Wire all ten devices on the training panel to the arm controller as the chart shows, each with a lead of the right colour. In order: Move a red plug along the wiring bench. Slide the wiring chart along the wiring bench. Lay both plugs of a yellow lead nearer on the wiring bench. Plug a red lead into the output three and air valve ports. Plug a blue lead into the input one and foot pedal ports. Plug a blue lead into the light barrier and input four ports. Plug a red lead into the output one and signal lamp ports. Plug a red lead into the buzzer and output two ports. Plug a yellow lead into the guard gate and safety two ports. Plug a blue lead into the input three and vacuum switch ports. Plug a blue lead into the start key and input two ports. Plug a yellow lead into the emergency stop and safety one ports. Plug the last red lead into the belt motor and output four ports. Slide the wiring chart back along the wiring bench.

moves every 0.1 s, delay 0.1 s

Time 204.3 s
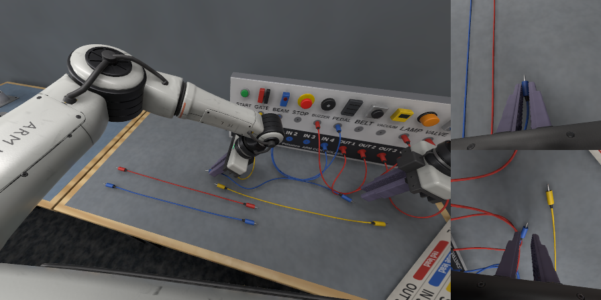C549 R602607303482598509452500412019e637529226 L489616328447584513524500597012e458527308 E506550

hold
hold
hold
hold
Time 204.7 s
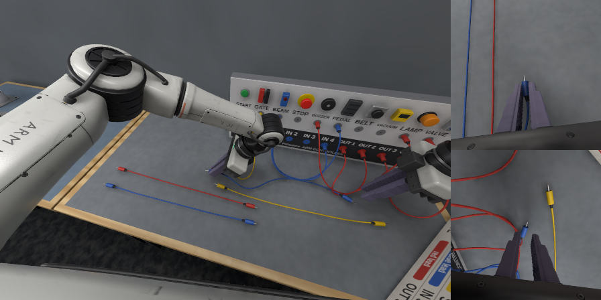C549 R602607303482598509452500412019e637529226 L489616328447584513524500597012e458527308 E506550

hold
hold
hold
hold
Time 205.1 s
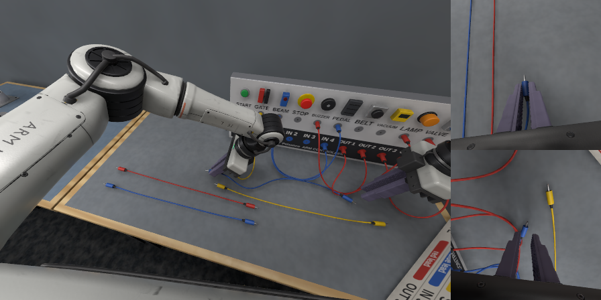C549 R602607303482598509452500412019e637529226 L489616328447584513524500597012e458527308 E506550

hold
hold
hold
hold
